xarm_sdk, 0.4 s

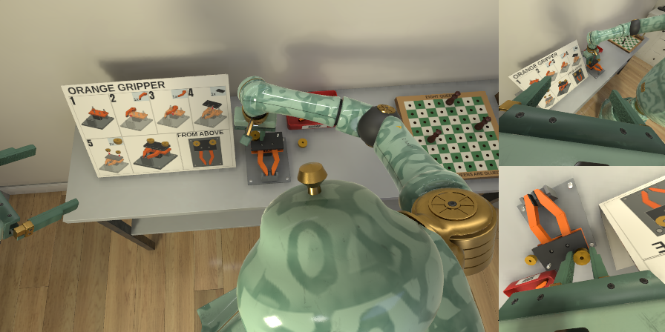R 505 -163 83, 0 0 -100, 53 85 0, 28. L 423 267 466, 27 -77 -57, -96 -24 -13, 110. Base. Camera 97 67 993, 34 -17 -93, -47 -88 -1
right.set_servo_cartesian([505.0, -162.6, 82.6, 180.0, 0.1, 148.0])
right.set_gripper_position(218)
left.set_servo_cartesian([422.9, 266.8, 465.9, -167.3, -54.0, -86.2])
left.set_gripper_position(850)
base.move(0.0, 0.0, 0.0)

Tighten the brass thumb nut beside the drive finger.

right.set_servo_cartesian([505.4, -162.5, 82.2, 180.0, 0.1, 141.5])
right.set_gripper_position(342)
left.set_servo_cartesian([423.1, 266.5, 466.0, -167.2, -54.0, -86.2])
base.move(0.2, 0.2, 0.0)
